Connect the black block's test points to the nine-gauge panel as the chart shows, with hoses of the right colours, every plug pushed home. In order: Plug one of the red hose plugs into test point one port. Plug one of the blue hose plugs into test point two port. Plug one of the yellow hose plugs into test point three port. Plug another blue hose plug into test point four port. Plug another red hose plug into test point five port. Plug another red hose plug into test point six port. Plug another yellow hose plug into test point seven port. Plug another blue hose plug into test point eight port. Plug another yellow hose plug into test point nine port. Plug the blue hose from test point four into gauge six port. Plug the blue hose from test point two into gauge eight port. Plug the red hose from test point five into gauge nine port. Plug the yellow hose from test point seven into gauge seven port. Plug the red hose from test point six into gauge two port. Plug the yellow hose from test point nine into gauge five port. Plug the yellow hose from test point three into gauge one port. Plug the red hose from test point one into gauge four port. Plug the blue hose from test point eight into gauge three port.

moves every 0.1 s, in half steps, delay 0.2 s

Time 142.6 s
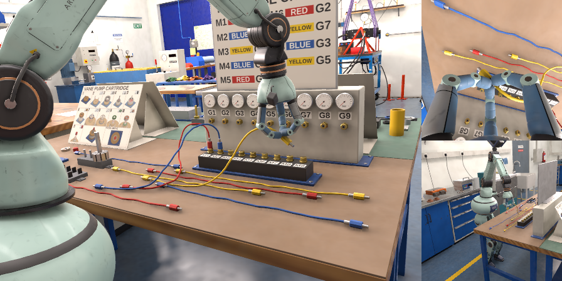C515 R537553459506599509432497573003t500491629i510502633m491501634e468441426

R469482563527514522500m513496491
R469486563527514522500t500502499
R470492565528514520500
R469498567528514520500m514497491
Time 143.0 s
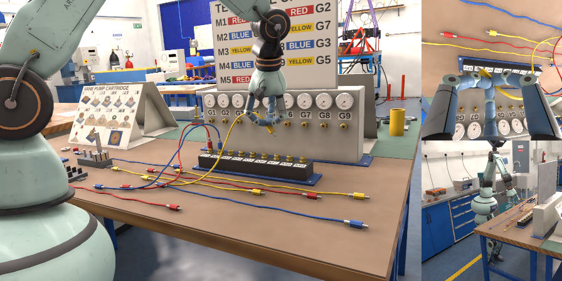C515 R530548474494596529442473577003t500490629i510501634m491501634e468441426

R469504567526514521500i487497491
R469510567526514521500
R465514570528514520500
R464518574528514520500
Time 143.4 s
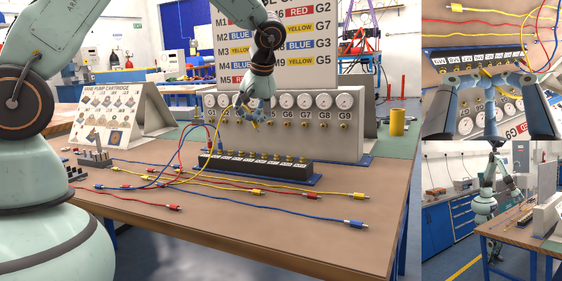C515 R524548489485587547456451575003t500490629i510501634m491501634e469444429

R461522575527514522500
R461526575526514521500
R466532564523512517500
R472536551518510513500
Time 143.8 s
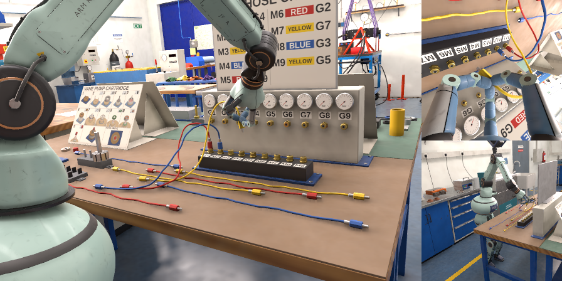C515 R515552506479573565472432567003t500490629i510501634m491501634e472449434

R482540540515508511500
R487544534512506508500
R489544528506504505500
R490542522504502502500
